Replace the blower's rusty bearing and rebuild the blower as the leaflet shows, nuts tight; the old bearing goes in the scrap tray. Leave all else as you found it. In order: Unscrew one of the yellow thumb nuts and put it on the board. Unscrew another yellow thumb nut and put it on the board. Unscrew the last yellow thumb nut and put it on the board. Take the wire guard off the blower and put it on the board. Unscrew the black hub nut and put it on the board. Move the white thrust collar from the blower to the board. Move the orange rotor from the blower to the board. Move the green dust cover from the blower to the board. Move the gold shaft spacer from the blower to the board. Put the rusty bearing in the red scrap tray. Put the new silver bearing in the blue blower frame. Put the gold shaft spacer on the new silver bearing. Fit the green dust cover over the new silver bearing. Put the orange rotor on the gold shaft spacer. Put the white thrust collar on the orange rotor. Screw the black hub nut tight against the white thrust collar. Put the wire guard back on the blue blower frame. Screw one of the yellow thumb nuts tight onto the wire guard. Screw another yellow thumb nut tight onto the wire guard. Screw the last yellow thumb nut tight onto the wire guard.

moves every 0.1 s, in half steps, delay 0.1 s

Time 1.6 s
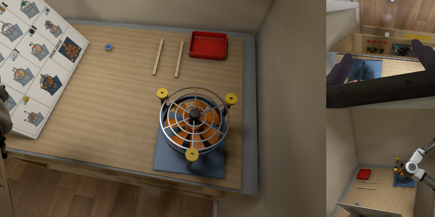C563 R485589226500600500401500484110e425556289

hold
R500496500
R500486500e500486500
R500472500e500472500
R500458500e500458500
R500450500e499452499
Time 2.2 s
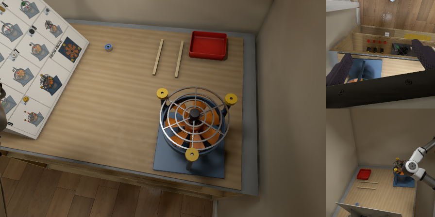C563 R485584226500600500401500484110e425551289

R500446500e500450497
R500450500e501454499
R500456500e500456500
R500458500e500456500
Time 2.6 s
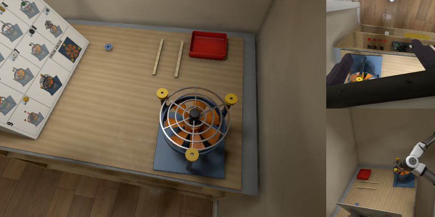C563 R485575226500600500401500483110e425541288

R500458500e500456500
R500456500e500456500
R500458500e500456500
R500456500e500456500
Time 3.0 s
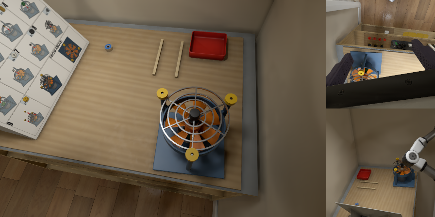C563 R485565226500600500401500484110e425532288

R500454500e500456500
R500456500e500456500
R500458500e500456500
R500466500e500460503
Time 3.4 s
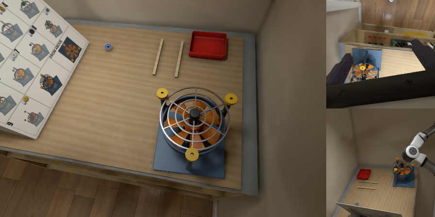C563 R485557226500600500401500484110e425523288

R500476500e500470503
hold
hold
hold
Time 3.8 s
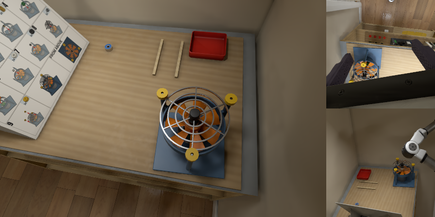C563 R485553226500600500401500483110e425519289

hold
hold
R489514517500520500460
R474532537500540500460
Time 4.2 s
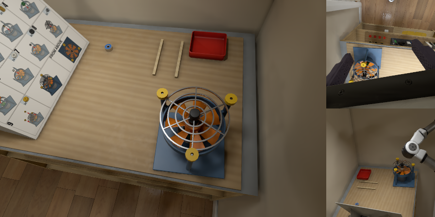C563 R484554227500600500401500488110e425521290

R457552562500566500460e456578549
R447564577500582500460e418564544
R444568586500592500460e381540533
R443570587500596500473e367520516
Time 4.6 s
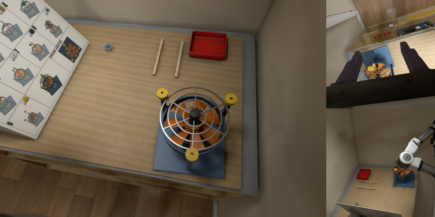C563 R475566241501600499408501540070e409533298

R443570587500598500500e374526506
R443572584501598501500e377530500
R443572581501594501500e386532492
R444568577500590500500e401556493
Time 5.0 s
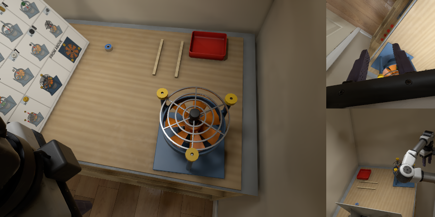C563 R463581259500600499453501588044e384539299

R454554562500572500500e429564496
R468538545501550499500e455556497
R484520524503526500500
R494506508
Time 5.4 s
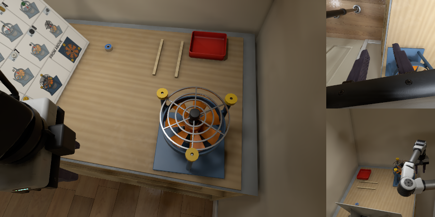C563 R456589269501600499489501599044e373550298

R499498501501502501500
R500498500
hold
B502498498
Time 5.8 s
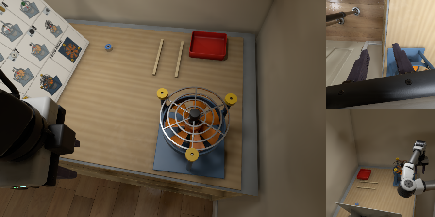C563 R456589269500600499490500600044e373550298

B508492492
B516482484
B524473476
B529466470
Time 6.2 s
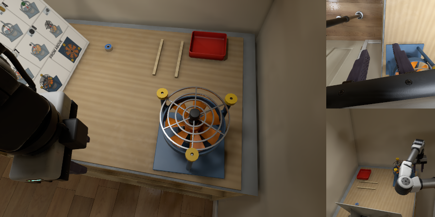C563 R466589273500600500494500600044e384550306

B533462466
B534460465
B532462466
B528467470
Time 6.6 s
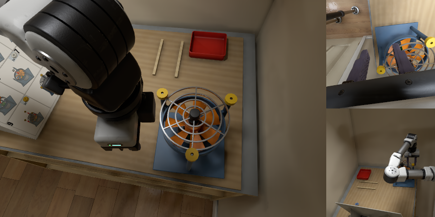C563 R491589283500600499504501600044e412550323

B522474477
B515483485
hold
hold
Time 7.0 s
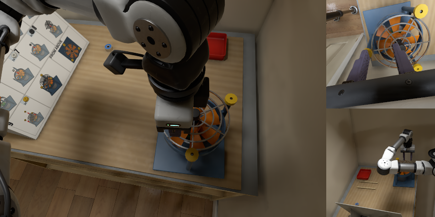C563 R504589287499600499509501600044e427550331

hold
hold
hold
hold
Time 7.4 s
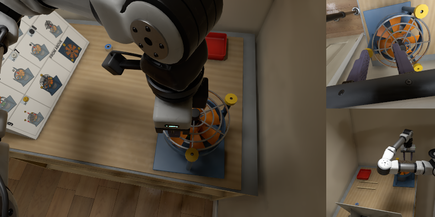C563 R503589287500600500508500600044e426550331

hold
E502501
E519508
E549521
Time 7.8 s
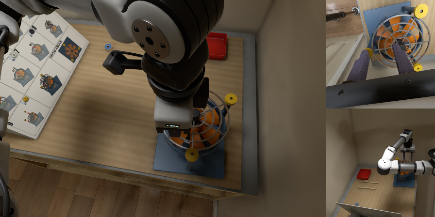C563 R503589287500600500508500600044e426550331

E584537
E609548
E616551
E602545
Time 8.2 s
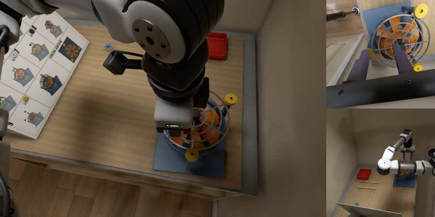C563 R503589287500600500508500600044e426550331

E570531
hold
hold
hold
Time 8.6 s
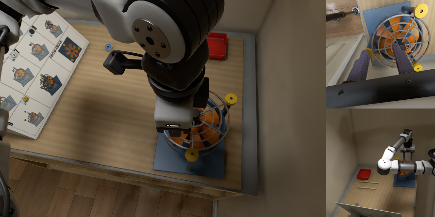C563 R503589287500600500508500600044e426550331

hold
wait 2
R508512487500502500500
R520526472500504500500
R532542456500508500500
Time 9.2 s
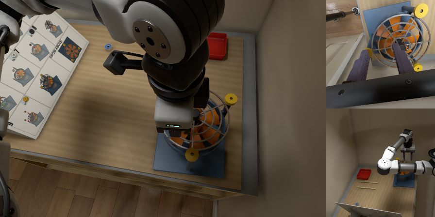C563 R504591285500600500509500600044e430550331

R535550448500508500500
R529544454500506500500
R520530466499504498500
R509514482
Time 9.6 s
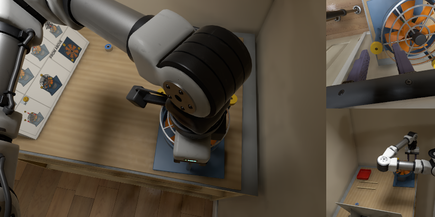C563 R510599276499600500514500599044e441552332

hold
hold
R501508502500514500500
R503516501500528500500
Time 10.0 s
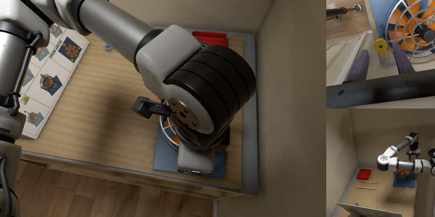C563 R511601275500600500517500598044e441553332

R503520501500536500500
R500520500500532500500
R500524500500520500500
R500526500500508500500
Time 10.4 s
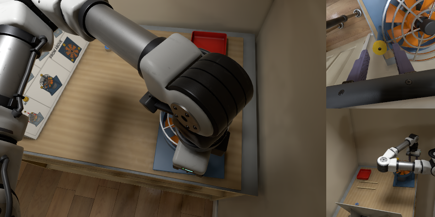C563 R511605275500600499537501593044e442557332

R501518502
R500508500
hold
R500500500500500500460
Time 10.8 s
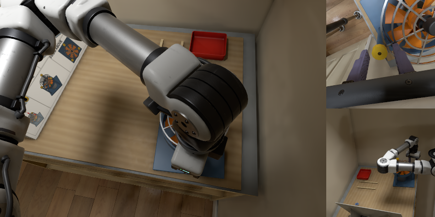C563 R511608275500600499538501592044e442558332

R500500500500500500460
R500500500500500500460
hold
hold
R500500500500500500467
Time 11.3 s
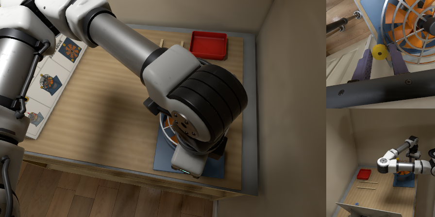C563 R511608274500600499538501592026e442558332

hold
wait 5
R501500502500450500500
R501500502500400500500
R501500502500374500500
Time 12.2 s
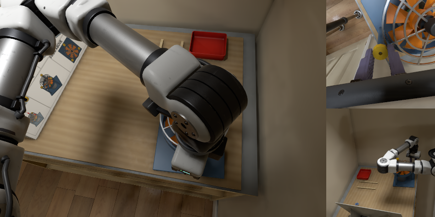C563 R511608274500600499518501598026e441556332

R501500502500372500500
R500500500500372500500
R500500500500372500500
R500500500498372501500
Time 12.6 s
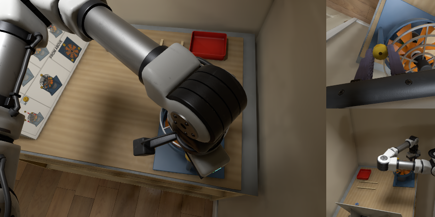C563 R511608275501600500435501576026e441550332

R500500500498372501500
R500500500500372500500e500472494
R500500500500372500500
R502500499500372500500
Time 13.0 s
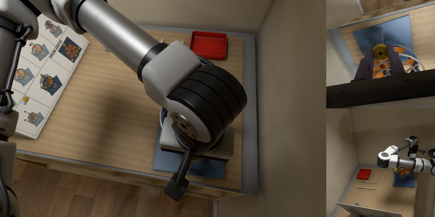C563 R511608275501600500400501497026e440544331

R502500499500372500500
R502500499500372500500
R502500499500372500500
R502500499500372500500
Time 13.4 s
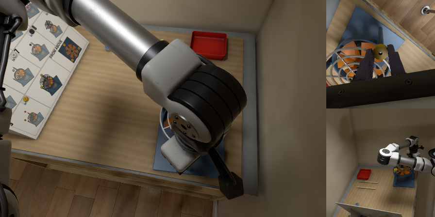C563 R511608275500600501440501420026e439536329

R502500499500374500500e498496501
R502500499500374500500e501504502
R503500501500372500500e499502503
R503500501500372500500e499504503
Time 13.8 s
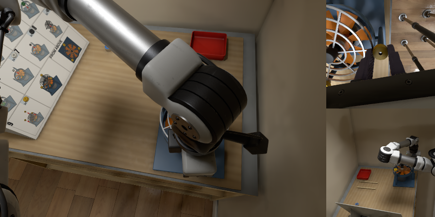C563 R510608274500600501524501403026e440534328

R503500501499372498500
R503500501499372498500e497498499
R503500501500372500500e499506503
R503500501500372500500
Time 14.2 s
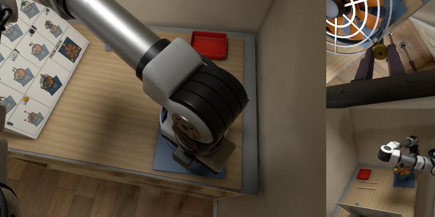C563 R511608274499600500591501458026e439534328

R501500502500380500514e497476492
R501500502500422500509
R501500502500468500500
hold
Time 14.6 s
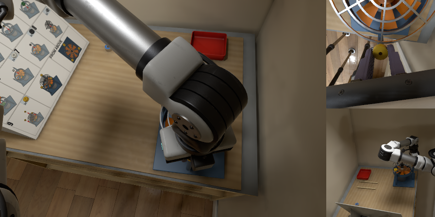C563 R511608274500600499597501524027e439531327

hold
hold
R500500500500508500500
R500500500500548500500
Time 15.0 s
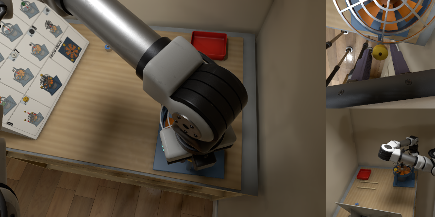C563 R511608274500600500597501525035e439531327

R500500500500594500500
R500500500500620500500
R500500500500624500500e503544514
R499500498499624498500
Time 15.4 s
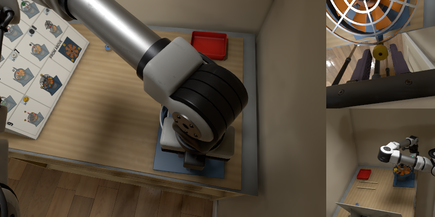C563 R511608275499600500592501462035e440538329

R500500500499624498500
R498500501500624500500
R500500500502626499500
R500500500500626500500
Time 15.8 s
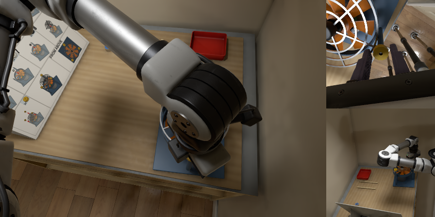C563 R511607275500600500520500402035e440545331

R500500500500624500500e506540506
R502500499500624500500
R502500499500626500500
R500500500500626500500
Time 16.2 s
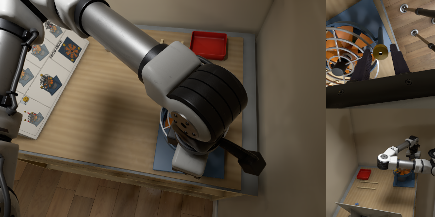C563 R511607274500600500446500416035e441552332

R500500500500624500500
R498502501500624500500
R500502500500624500500
R500500500500624500500e503530503
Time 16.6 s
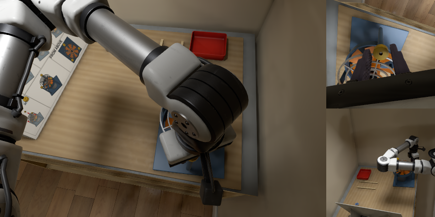C563 R511608275500600500401500487035e442557332

R500500500500626500500
R500500500500626500500
R500502500500624500500
R500500500500624500500e496490501
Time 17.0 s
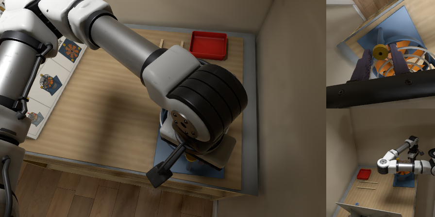C563 R511608275500600499427501568035e442562332

R500500500500624500500
R498498501500626500500
R500500500500618500465
R500500500500576500500
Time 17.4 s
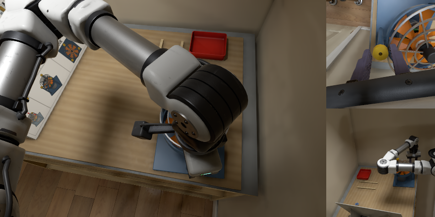C563 R511607275500600499505501600035e442562332

R500500500500532500500
hold
hold
hold
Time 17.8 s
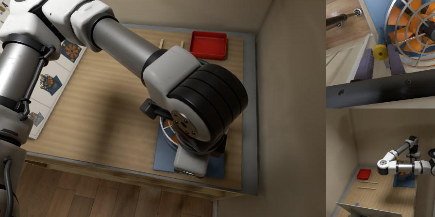C563 R511608274499600499528501596026e443562332

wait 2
R500500500500450500500
R500500500500402500500
R500500500500376500500
R500500500502376499500
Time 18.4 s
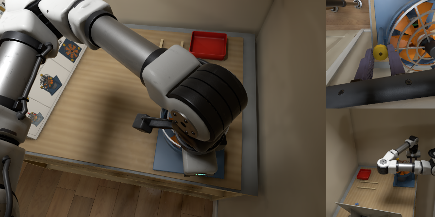C563 R511608274500600499475501597026e442559332

R500500500500376500500
R500500500500376500500
R500500500501374502500
R501500502501374502500
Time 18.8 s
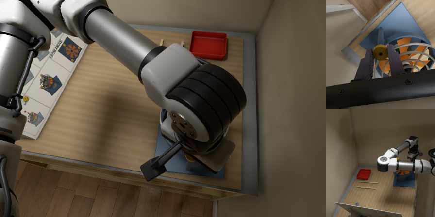C563 R511608274501600500410501543026e441553332

R501500502500376500500
R501500502500376500500
R500500500500374500500e495476497
R500500500500374500500
